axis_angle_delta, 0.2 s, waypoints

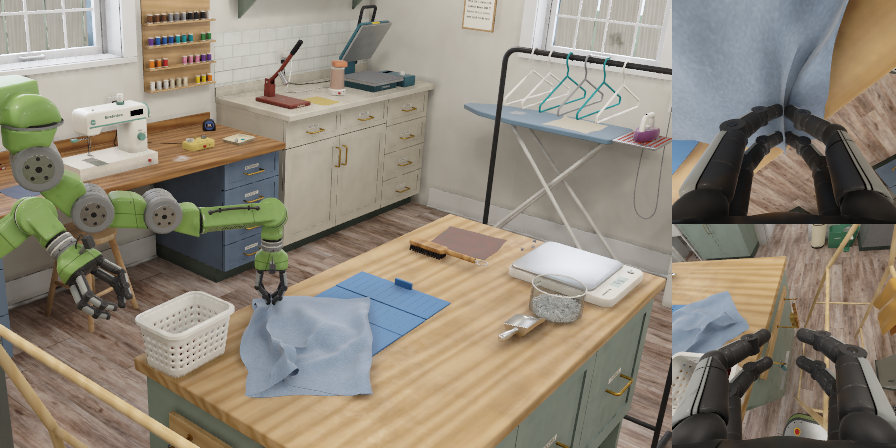R 455 138 1162, 73 24 -64, 20 -97 -14, 28, tips 19 -22 146, 18 22 147, -18 22 147, -18 -22 147. L 333 731 925, 0 0 -100, -72 -70 0, 0, tips 18 7 148, 18 -8 148, -18 -7 148, -18 7 148. Camera 1706 -711 1924, -58 73 -36, 77 64 5

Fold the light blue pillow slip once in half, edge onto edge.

right position: 0.0 0.0 0.0; gripper: 2.8; thumb: 0.0 0.0 0.0; index: 0.0 0.0 0.0; middle: 0.0 0.0 0.0; ring: 0.0 0.0 0.0
left position: -0.5 0.5 0.2; rotation: 0.84 0.07 0.54 0.1; gripper: 0.0; thumb: 0.0 -3.7 -2.6; index: 0.0 4.7 -3.9; middle: 0.0 4.8 -4.0; ring: 0.0 -4.8 -4.1
